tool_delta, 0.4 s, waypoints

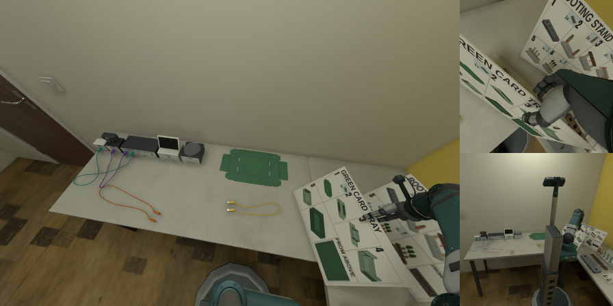R 530 626 154, -60 80 -6, 79 60 7, 51, tips 15 14 124, 21 82 124, 4 79 125. Base. Head 100 54. Camera 877, 0 81 59, 100 0 0

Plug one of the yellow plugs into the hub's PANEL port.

R500497491500500500501t500499500i500500500m500502500 B500500500
